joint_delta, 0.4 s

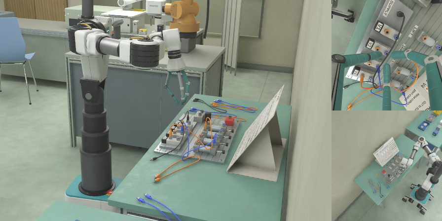R joints 94 38 -94 138 79 -92 108, 447 -66 167, 18 -6 -98, 97 -13 19, 20, tips 0 -17 199, 14 8 200, -14 9 200. Torso joints 345. Base. Camera 688 -1800 787, -16 92 -36, 98 19 3

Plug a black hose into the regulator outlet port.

R514627501526576476219500t500500500i500500500m500500500 B500500500
